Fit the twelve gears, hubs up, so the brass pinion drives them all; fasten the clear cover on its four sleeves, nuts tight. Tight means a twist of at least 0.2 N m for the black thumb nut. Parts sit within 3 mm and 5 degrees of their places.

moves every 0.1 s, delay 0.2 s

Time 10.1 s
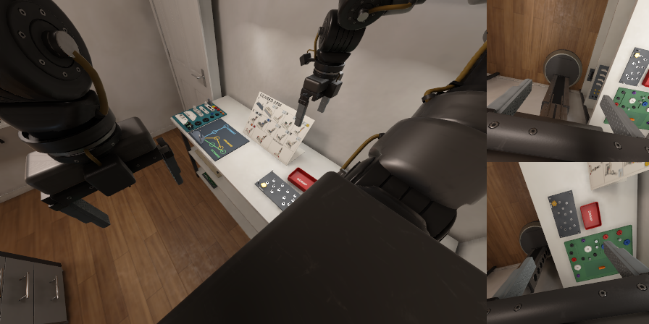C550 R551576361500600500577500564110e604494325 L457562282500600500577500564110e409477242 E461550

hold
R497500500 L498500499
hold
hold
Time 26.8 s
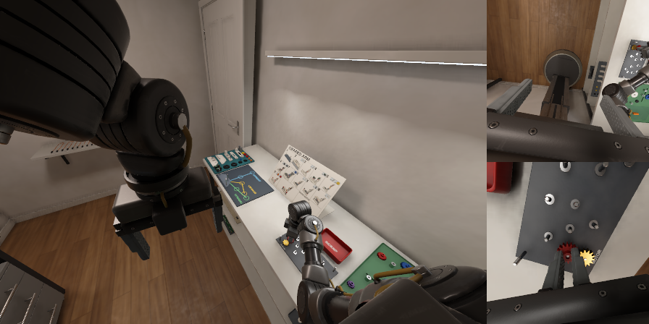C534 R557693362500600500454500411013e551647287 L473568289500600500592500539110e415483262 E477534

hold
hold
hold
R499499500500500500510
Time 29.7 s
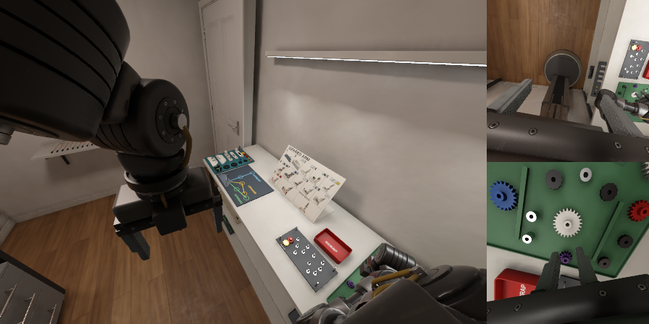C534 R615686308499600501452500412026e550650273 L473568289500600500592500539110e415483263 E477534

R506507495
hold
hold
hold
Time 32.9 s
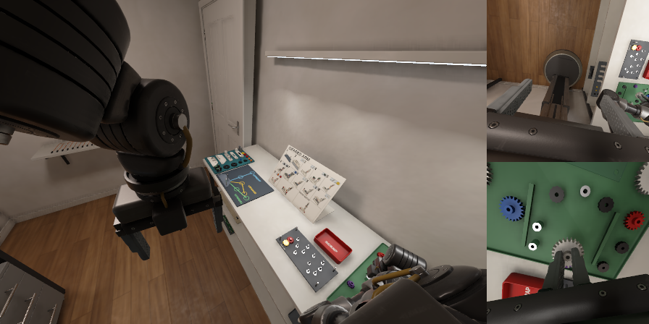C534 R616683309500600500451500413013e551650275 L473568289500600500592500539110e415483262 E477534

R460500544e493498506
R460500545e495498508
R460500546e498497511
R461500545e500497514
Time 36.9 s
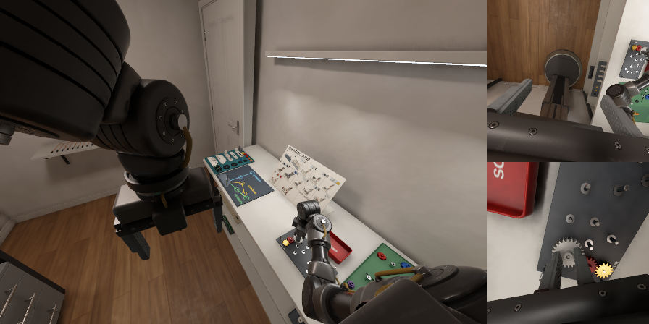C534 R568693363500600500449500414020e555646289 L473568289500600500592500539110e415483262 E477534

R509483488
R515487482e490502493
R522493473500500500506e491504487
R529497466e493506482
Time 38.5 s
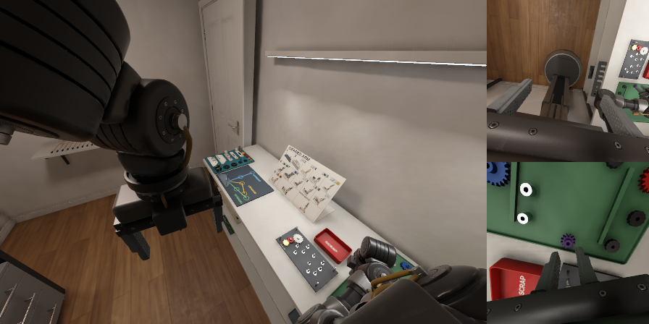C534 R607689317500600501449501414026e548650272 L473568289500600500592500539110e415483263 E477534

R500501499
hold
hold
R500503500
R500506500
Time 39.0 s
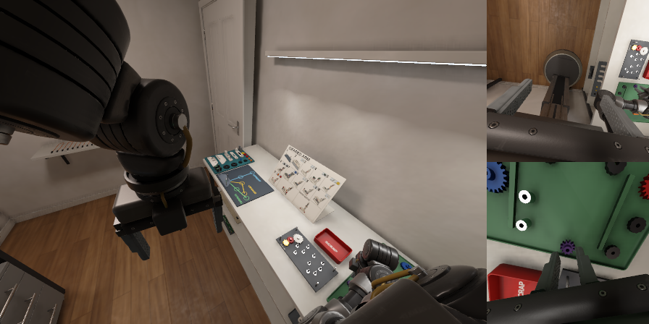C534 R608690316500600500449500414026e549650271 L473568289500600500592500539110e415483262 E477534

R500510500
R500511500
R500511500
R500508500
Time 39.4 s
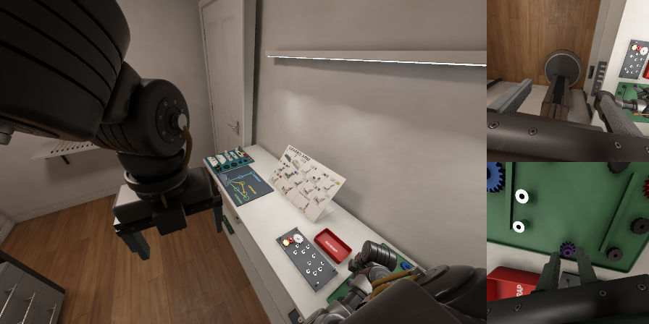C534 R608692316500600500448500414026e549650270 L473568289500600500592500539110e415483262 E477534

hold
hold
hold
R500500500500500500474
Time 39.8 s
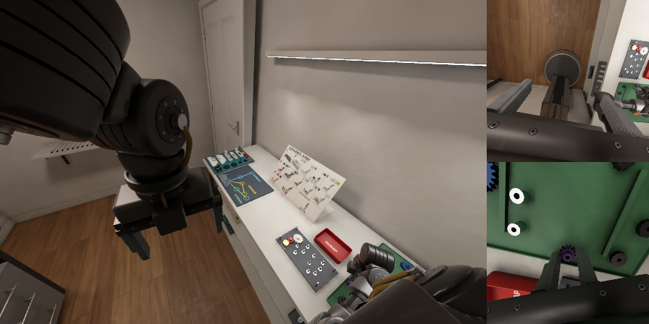C534 R608696316500600500448500414026e550651268 L473568289500600500592500539110e415483262 E477534

R500500500
hold
hold
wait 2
R500498500
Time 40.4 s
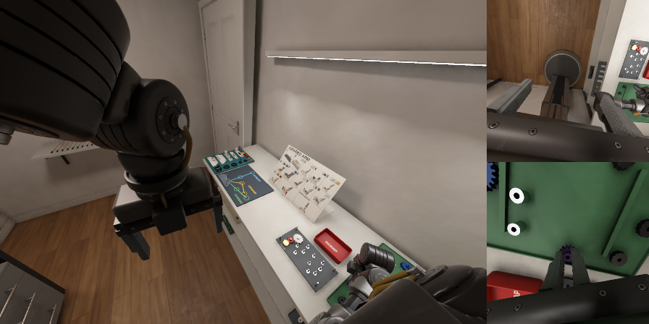C534 R608696316500600500448500414013e550651268 L473568289500600500592500539110e415483262 E477534

R500494500
R500488500
R499481500e494498512
R498477501e493497515
R495477504
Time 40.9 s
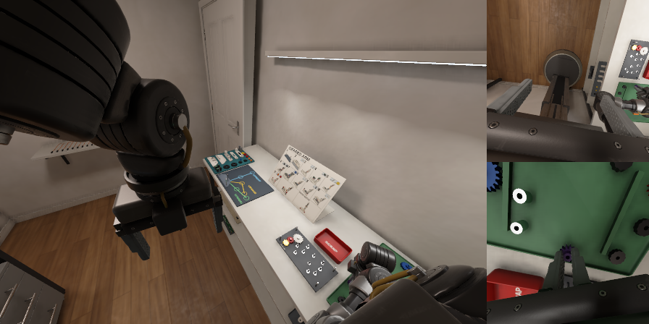C534 R609693316500600500448500414013e550650269 L473568289500600500592500539110e415483262 E477534

R489482509500499500500
R482489516500498500500
R474495523500497500500
R467498530500496500500
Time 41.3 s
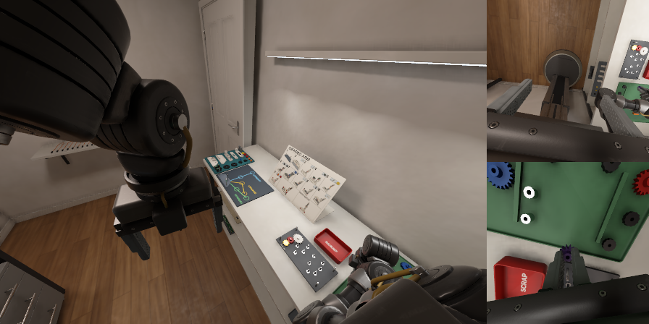C534 R606685317500600500449500414013e547649274 L473568289500600500592500539110e415483262 E477534

R460499536500495500500
R456500539500495500500e493498509
R455500539500495501500
R455500540501495501500
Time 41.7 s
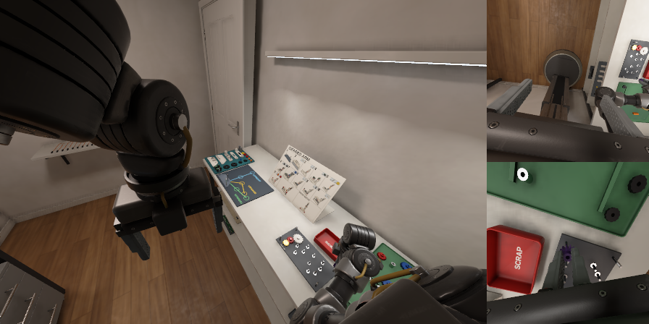C534 R594683329501600500453500412013e545649275 L473568289500600500592500539110e415483263 E477534

R458500538501495501500
R462500535501495500500
R469503528500496500500
R476508522500497501500
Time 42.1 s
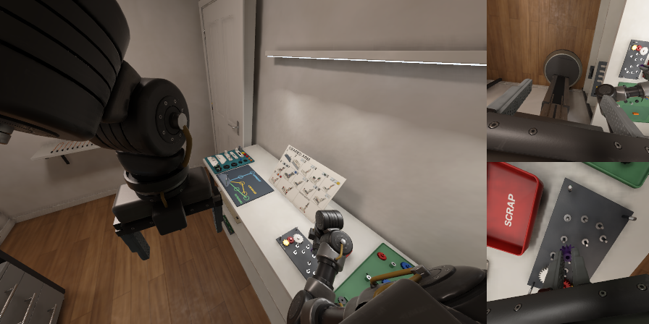C534 R576683345501600500460500408013e544648280 L473568289500600500592500539110e415483262 E477534

R484510515
R491510508501499501500
R496507503
hold
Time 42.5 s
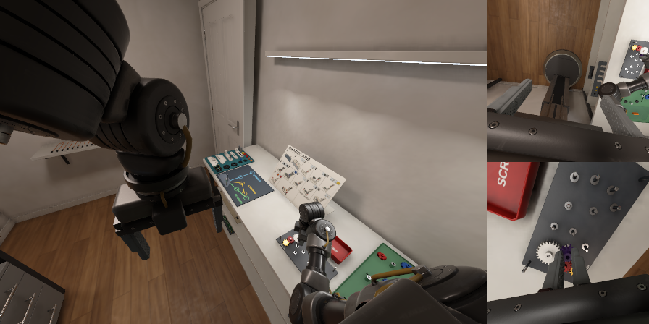C534 R566685353500600499464500407013e546647284 L473568289500600500592500539110e415483262 E477534

hold
hold
hold
R500501500
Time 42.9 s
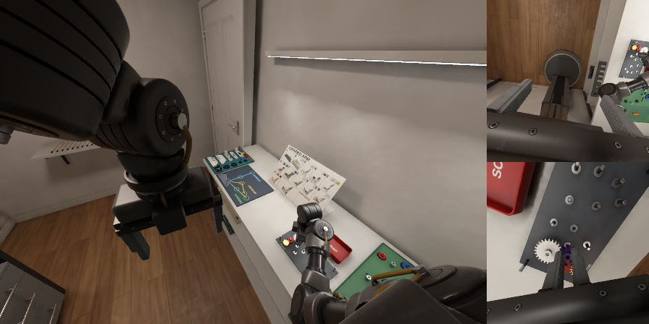C534 R564688355500600500464500407013e547647284 L473568289500600500592500539110e415483262 E477534

R500503501
R500504500500499500500
R500504500
R500505500
R500508500
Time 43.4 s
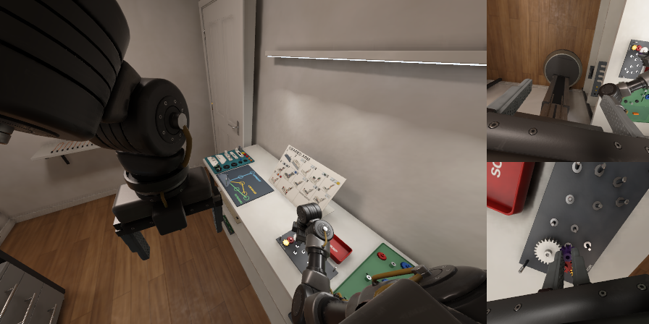C534 R564689355500600500465500406013e547647283 L473568289500600500592500539110e415483262 E477534

R499510500
R500510500
R500507500
R500504500
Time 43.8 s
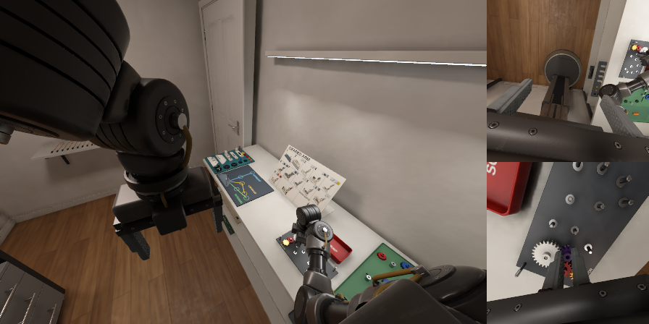C534 R564691355500600500465500406013e549648283 L473568289500600500592500539110e415483263 E477534

hold
hold
hold
hold
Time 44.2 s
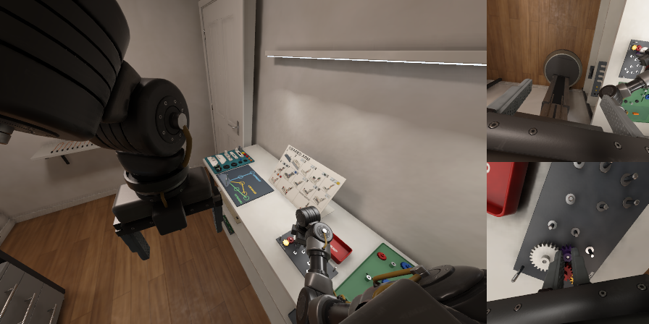C534 R564694355500600500465500406013e550648282 L473568289500600500592500539110e415483262 E477534

R500500500500500500510
R500500500500500500507
hold
hold
R500498500
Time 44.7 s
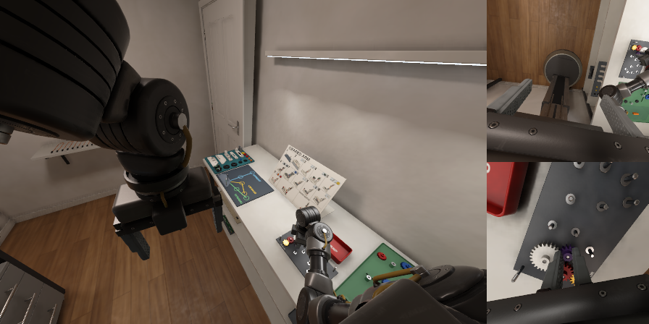C534 R564694355500600500465500406022e550648282 L473568289500600500592500539110e415483262 E477534

R500495500
R500489499e491498504
R501483497e487497504
R504483491500502500500e487498500
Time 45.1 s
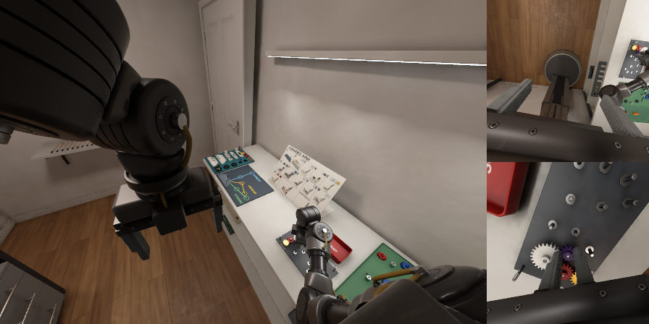C534 R564693355500600500465500406020e550648282 L473568289500600500592500539110e415483262 E477534

R509487483e489500493
R509493482499502500500e496503488
R506497490e508505487
Re516505488
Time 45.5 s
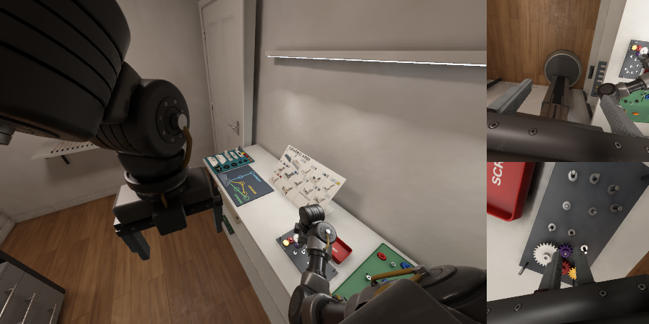C534 R566687351500600501464500407020e544647282 L473568289500600500592500539110e415483262 E477534

Re520504489
Re520503490
Re520503491
Re520502493
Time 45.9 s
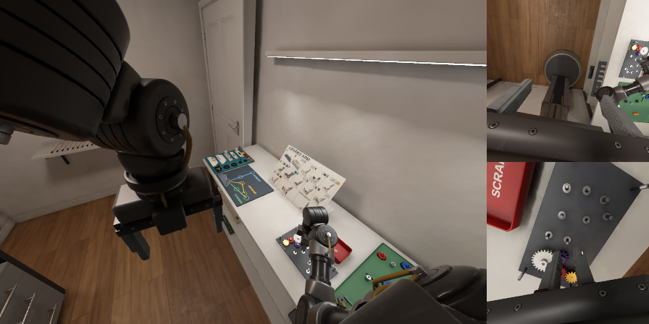C534 R567686349500600500463500407020e549649277 L473568289500600500592500539110e415483262 E477534

Re521501494
Re521500496
R503500495500501500506e520501493
R511500480500503500500
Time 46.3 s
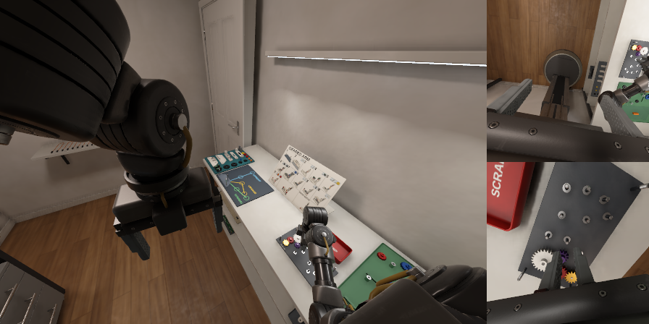C534 R568686349500600500463500407020e558650275 L473568289500600500592500539110e415483262 E477534

R520500463500505500500
R525500452500506500500
R528499448500506500500
R529500447500507500500
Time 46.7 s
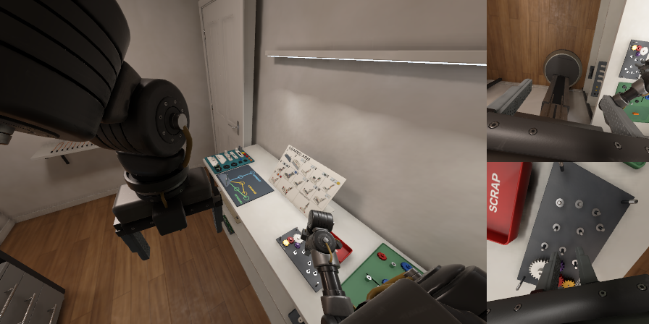C534 R572686341500600500459500409026e564651267 L473568289500600500592500539110e415483262 E477534

R529500448500507500500
R529501448500507499500
R528501448499507499500
R529500447499507499500
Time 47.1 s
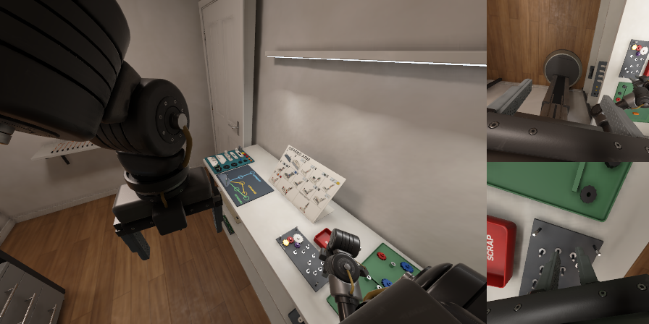C534 R583686321499600501451500413026e563651249 L473568289500600500592500539110e415483263 E477534

R529500447499506500500
R529500448500506500500e488493474
R529501447500507500500e491493476
R529501447499507499500e501492475
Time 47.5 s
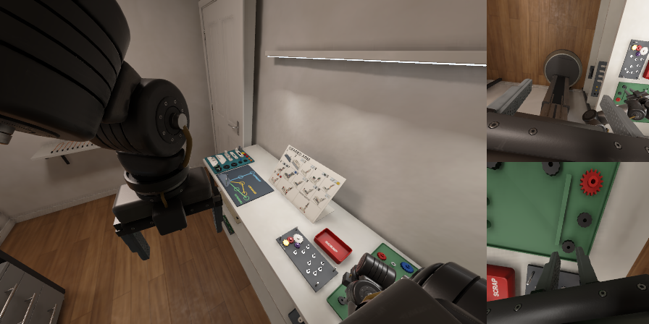C534 R594686302500600500444500417026e558649234 L473568289500600500592500539110e415483262 E477534

R529501448499507499500e508492475
R526500454499506500500e513492478
R522502460499505500500e511493484
R518506469499504500500e509495490
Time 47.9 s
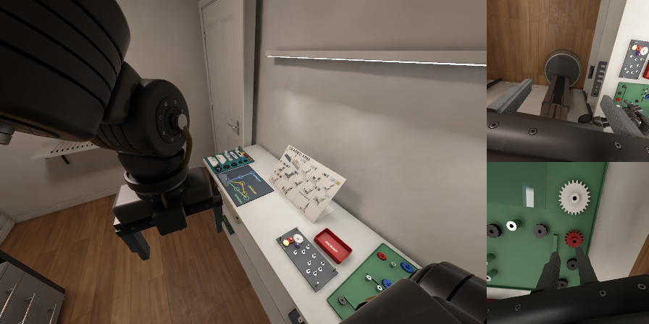C534 R607686278500600501435501424026e557646224 L473568289500600500592500539110e415483262 E477534

R513510478500503500500e506498495
R507510488e502500500
R503508494e498501502
Re498501502
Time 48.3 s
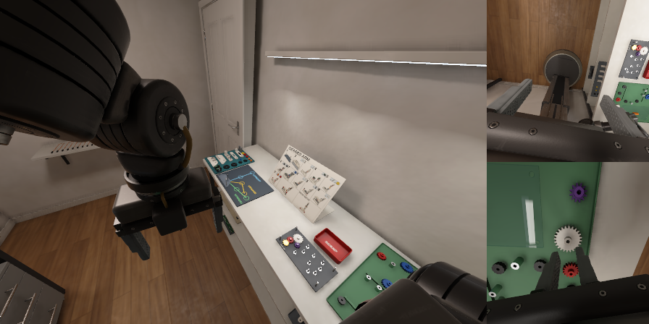C534 R614688264500600501431500428026e560644220 L473568289500600500592500539110e415483263 E477534

R500501499
hold
hold
R500503500
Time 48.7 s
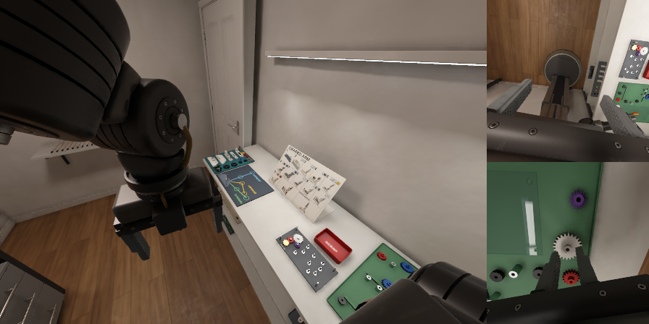C534 R615690263500600501431500428026e559644221 L473568289500600500592500539110e415483262 E477534

R501505500
R501509500
R501512499
R500511500
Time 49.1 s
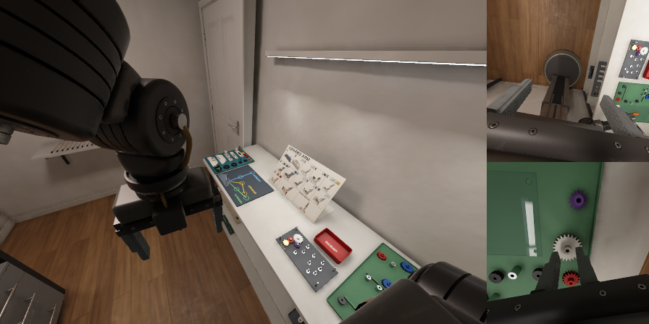C534 R615691263500600501431500428026e559645222 L473568289500600500592500539110e415483262 E477534

R500507500
R500503500
hold
hold
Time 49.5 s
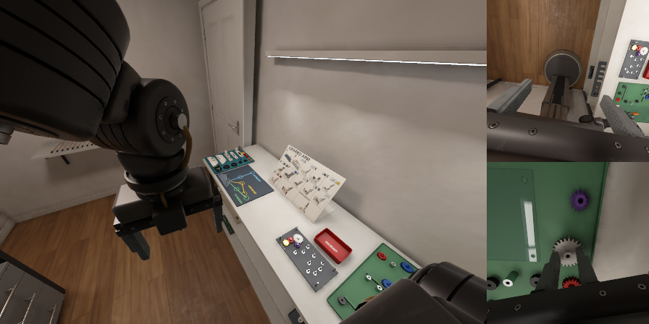C534 R616695263500600501431500428026e557646225 L473568289500600500592500539110e415483262 E477534

R500500500499501500474
hold
R500500500500500500500
hold
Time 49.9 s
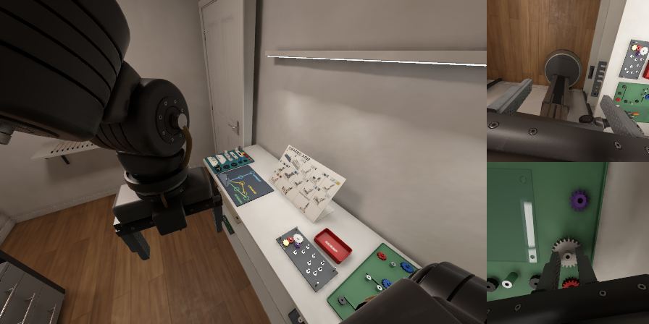C534 R616695263500600500430500428017e557646225 L473568289500600500592500539110e415483262 E477534

hold
R500497500
R500492500
R500484500
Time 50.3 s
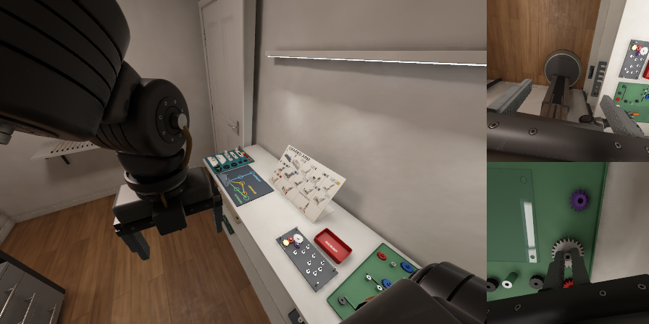C534 R615695263500600500430500428013e557646225 L473568289500600500592500539110e415483262 E477534

R500478501
R497476506
R493479512500501500500
R488486521
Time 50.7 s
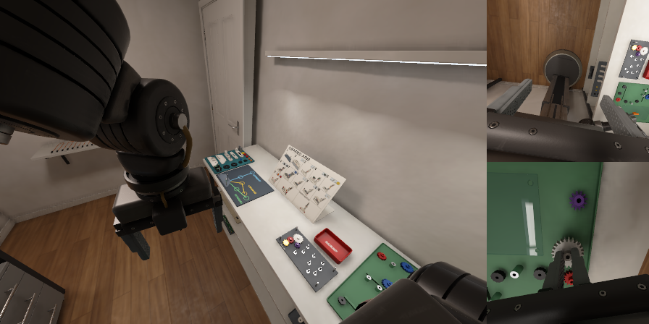C534 R615688263500600500430500428013e560644220 L473568289500600500592500539110e415483262 E477534

R484493531500502500500
R479497541
R475499547501503500500
R472499551501503501500
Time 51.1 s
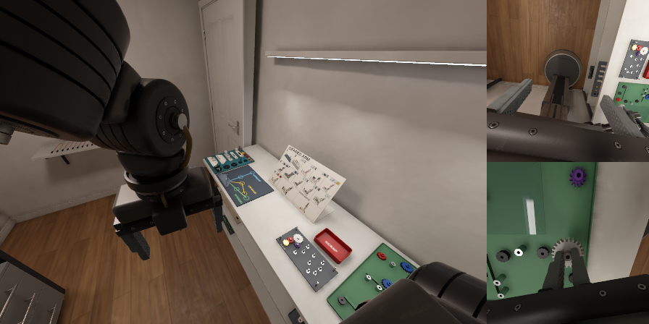C534 R610683273501600499429500430013e565642217 L473568289500600500592500539110e415483263 E477534

R471499553501503501500
R470500553501503500500
R469500552501503500500
R467500552501503501500
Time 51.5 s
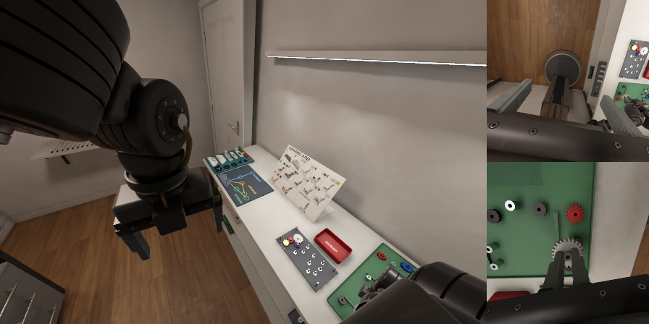C534 R600683291500600499426500432013e571644225 L473568289500600500592500539110e415483262 E477534

R466499552501503501500
R465499551500503501500
R464500550500503500500
R463500550501504500500
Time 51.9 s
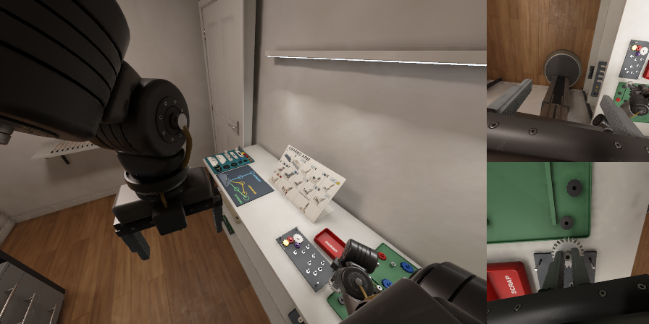C534 R586683314501600500423500436013e576648239 L473568289500600500592500539110e415483262 E477534

R464500547501503501500
R465499545501503501500
R467500541
R473505533501502500500
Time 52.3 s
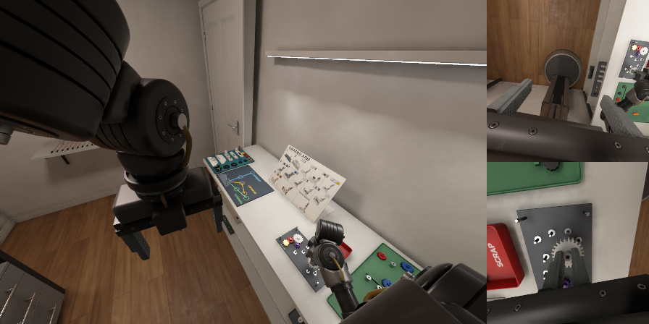C534 R571684333500600499420500439013e576649258 L473568289500600500592500539110e415483262 E477534

R479509525
R487510516500502501500
R492508509
R497505503
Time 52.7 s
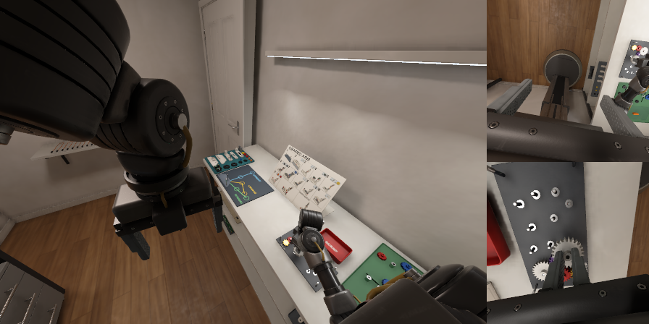C534 R561686345501600500419500442013e571649271 L473568289500600500592500539110e415483262 E477534

hold
R500500500
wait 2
R500501500
R500502500
R500503500
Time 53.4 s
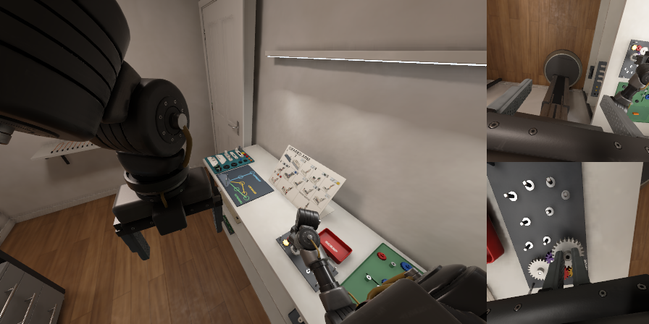C534 R560688347500600500418500442013e569649274 L473568289500600500592500539110e415483262 E477534

R500503500
R500505500
R500508500
R500510500
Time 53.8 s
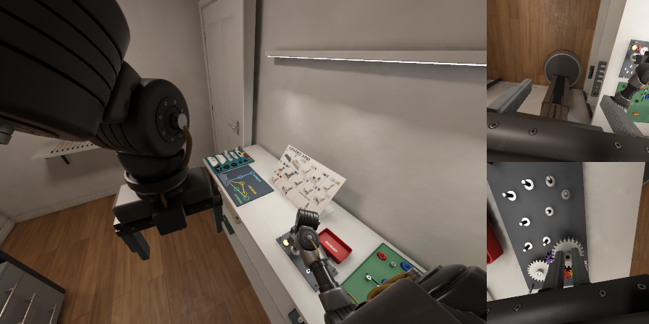C534 R560689347500600500418500442013e568649273 L473568289500600500592500539110e415483262 E477534

R500509500
R500507500
R500504500
hold
